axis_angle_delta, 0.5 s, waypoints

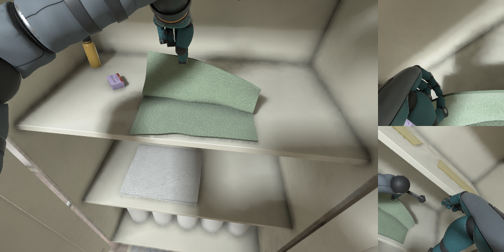R 291 -35 1314, 32 -8 -94, 94 -6 33, 96, tips 15 -12 123, 21 106 124, 4 106 125, -13 107 122, -28 104 102. L 554 79 1051, 9 1 -100, -99 -12 -9, 0, tips 18 -40 105, 19 -55 107, 6 -45 62, -10 -43 56, -22 -42 51. Camera 134 11 1262, 70 9 -71, 13 -99 0

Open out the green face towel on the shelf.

right position: 0.0 0.0 0.0
left position: 9.7 1.1 -3.9; rotation: 0.14 -0.99 0.03 3.0; thumb: 0.1 -0.8 -0.4; index: 0.1 0.8 -0.4; middle: 0.0 0.0 0.1; ring: 0.0 0.0 0.0; little: 0.0 0.0 0.0
